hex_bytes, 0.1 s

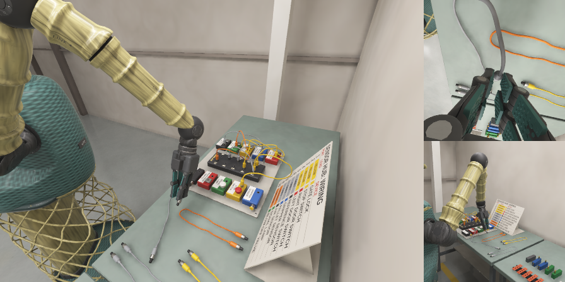R -140 514 496, -24 90 -37, 83 0 -55, 14. Base. Camera 1510, -3 52 85, 100 5 0

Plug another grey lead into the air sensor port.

89A7957A28249018C0FF5800800800
